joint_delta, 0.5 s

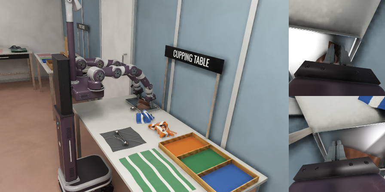R joints -7 90 -12 59 -4 27 -78, 644 -122 31, 25 0 -97, -97 3 -25, 6. L joints -8 91 -7 51 -4 30 -78, 650 110 22, 26 0 -97, 97 0 26, 20. Torso joints 806. Base. Camera -506 -1696 885, 52 77 -36, 84 -54 6

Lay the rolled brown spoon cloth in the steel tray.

R500500500500500500500498 L505497501504504502492498 B500500500
